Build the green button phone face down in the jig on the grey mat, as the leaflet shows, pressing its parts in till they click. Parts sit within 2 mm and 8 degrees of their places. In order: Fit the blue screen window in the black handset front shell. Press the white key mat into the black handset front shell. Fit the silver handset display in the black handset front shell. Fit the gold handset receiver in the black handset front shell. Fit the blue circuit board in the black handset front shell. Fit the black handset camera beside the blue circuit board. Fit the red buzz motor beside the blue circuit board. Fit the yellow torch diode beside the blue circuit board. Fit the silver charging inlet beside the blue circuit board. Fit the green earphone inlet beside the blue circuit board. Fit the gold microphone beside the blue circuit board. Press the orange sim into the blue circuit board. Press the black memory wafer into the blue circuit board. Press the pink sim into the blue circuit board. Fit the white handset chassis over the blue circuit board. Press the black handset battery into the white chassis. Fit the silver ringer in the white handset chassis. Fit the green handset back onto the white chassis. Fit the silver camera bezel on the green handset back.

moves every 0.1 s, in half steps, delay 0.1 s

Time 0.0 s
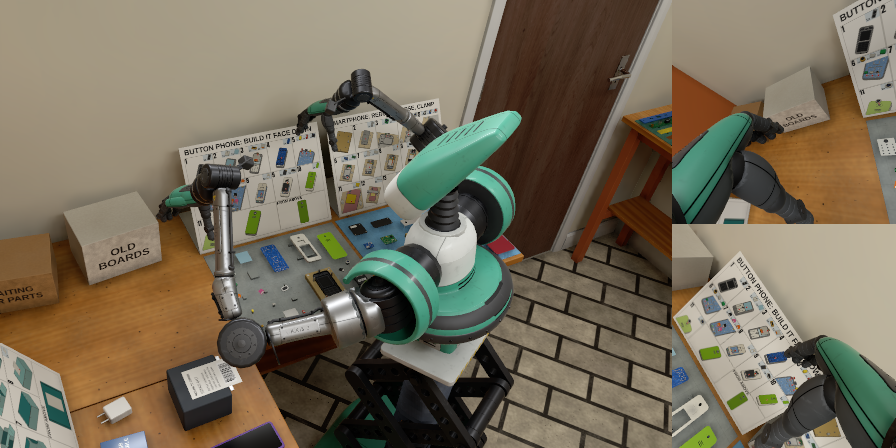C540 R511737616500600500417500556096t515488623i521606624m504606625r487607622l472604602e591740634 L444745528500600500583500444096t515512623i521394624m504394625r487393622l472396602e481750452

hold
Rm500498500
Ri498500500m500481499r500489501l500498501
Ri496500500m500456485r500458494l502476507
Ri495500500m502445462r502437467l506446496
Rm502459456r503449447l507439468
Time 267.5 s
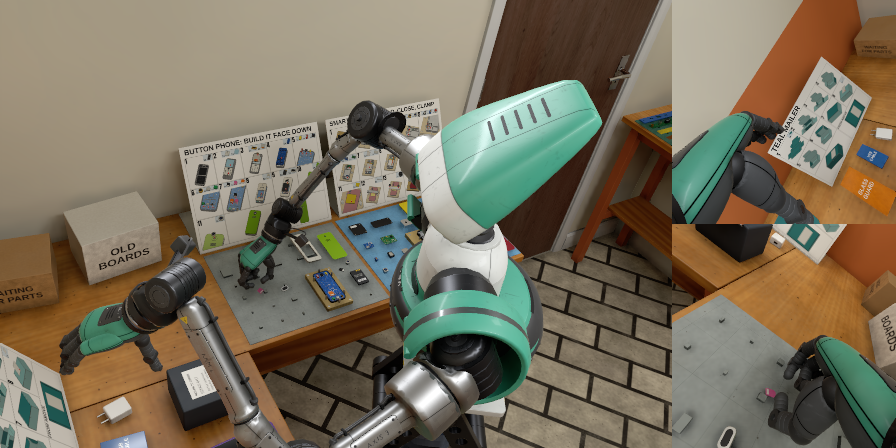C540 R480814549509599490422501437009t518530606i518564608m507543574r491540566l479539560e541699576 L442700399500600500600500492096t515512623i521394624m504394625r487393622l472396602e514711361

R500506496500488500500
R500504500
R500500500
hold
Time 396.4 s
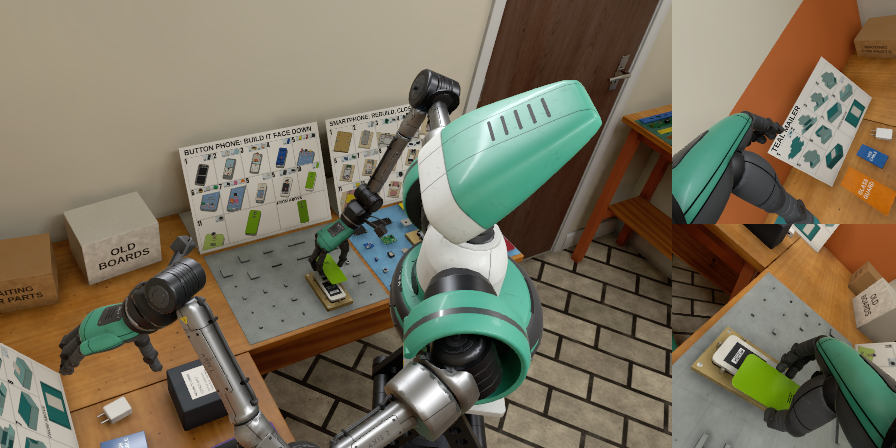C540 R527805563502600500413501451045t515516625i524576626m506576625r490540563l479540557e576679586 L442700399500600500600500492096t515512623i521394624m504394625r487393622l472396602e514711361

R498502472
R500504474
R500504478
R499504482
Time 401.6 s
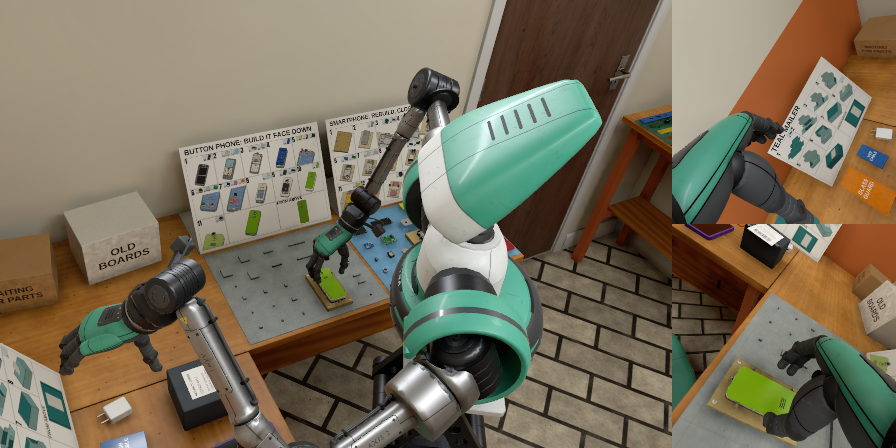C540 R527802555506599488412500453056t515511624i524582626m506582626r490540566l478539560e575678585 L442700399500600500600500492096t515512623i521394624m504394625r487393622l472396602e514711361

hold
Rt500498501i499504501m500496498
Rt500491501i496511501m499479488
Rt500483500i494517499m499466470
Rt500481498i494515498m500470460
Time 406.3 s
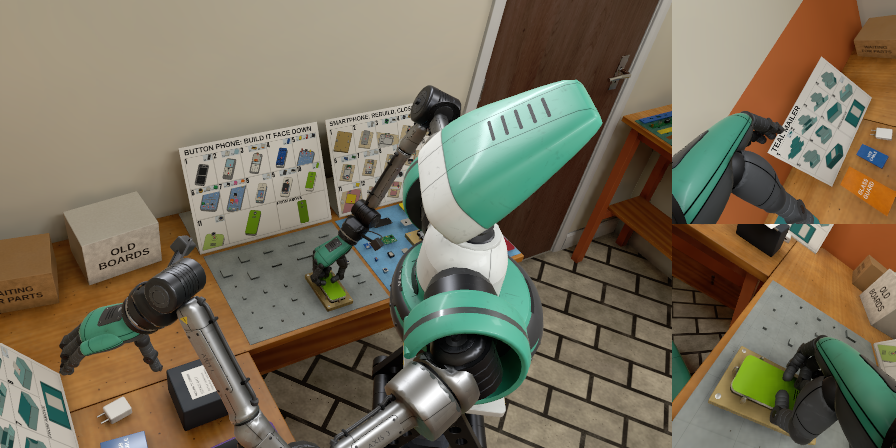C540 R527812555504599487410498457004t517533607i518561608m506543574r490540566l479539560e578689587 L441701399500600500600500492096t515512623i521394624m504394625r487393622l472396602e514711361

R500480500
R502478500t500500499
R500484500t500500499i500499499
hold
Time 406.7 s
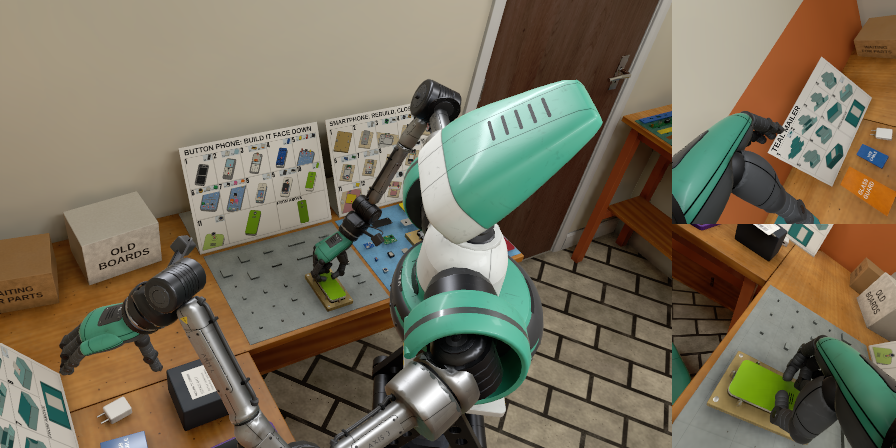C540 R527808555504599487410498457004t517533607i518561608m506543574r490540566l479539560e577685586 L442700399500600500600500492096t515512623i521394624m504394625r487393622l472396602e514710361

hold
hold
R507500513t500498500i500502500
R516500531
R530506562502498502500
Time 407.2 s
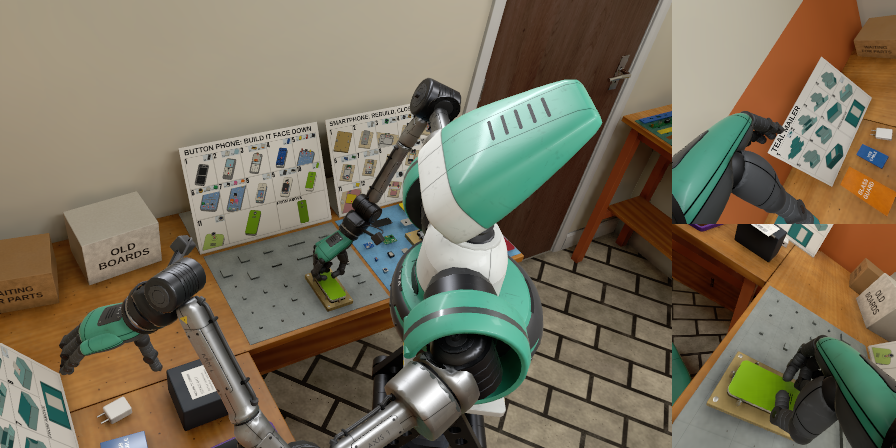C540 R528808557504599487410498457005t517532606i518562608m506543574r490540566l479539560e577684586 L442700399500600500600500492096t515512623i521394624m504394625r487393622l472396602e514711361

R542512587504498502500
R549514600
R549514598504500500500
R537518575
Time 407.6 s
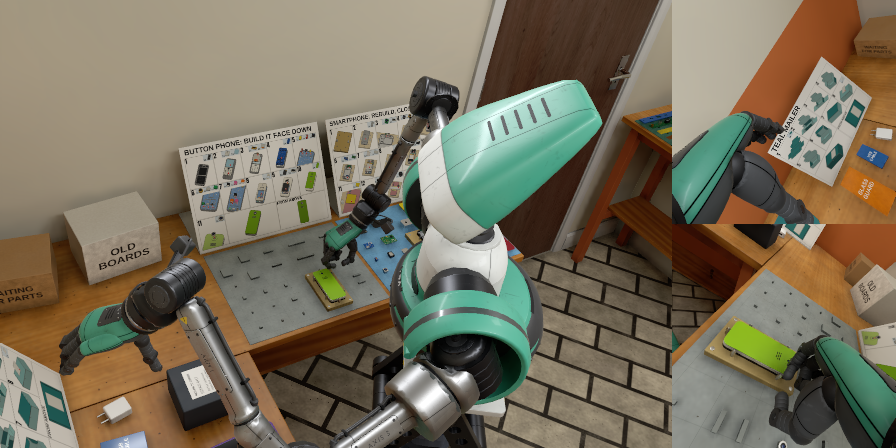C540 R536810575503599489410497456007t517531606i518563608m506543574r490540566l479539560e576683586 L441700399500600500600500492096t515512623i521394624m504394625r487393622l472396602e514711361

R523522546
R511516521
hold
hold
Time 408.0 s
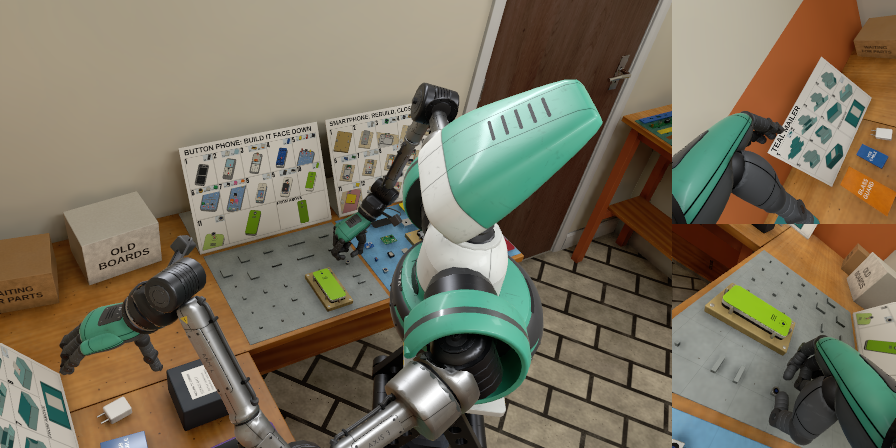C540 R540814583502599490410498456007t517531606i518563608m506543574r490540566l479539560e578687587 L442700399500600500600500492096t515512623i521394624m504394625r487393622l472396602e514711361

hold
R502512498
R502522496
R502522496
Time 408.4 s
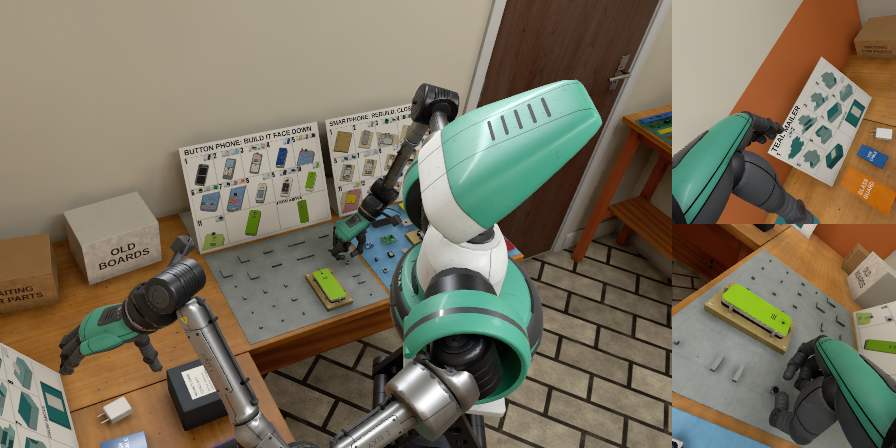C540 R540815583502599490410498456007t517531606i518563608m506543574r490540566l479539560e579689587 L441700399500600500600500492096t515512623i521394624m504394625r487393622l472396602e514711361

R502512500
R500504502502500500500
R500500500
hold
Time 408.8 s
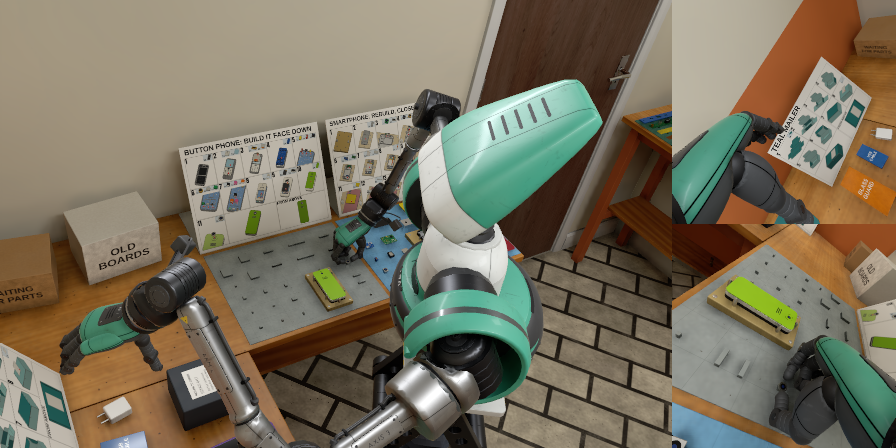C540 R540818583502600490410498456007t517531606i518563608m506543574r490540566l479539560e579691587 L442700399500600500600500492096t515512623i521394624m504394625r487393622l472396602e514710361

hold
Rt500503500i500497500
Rt500505500i500495500
hold
Ri500495500
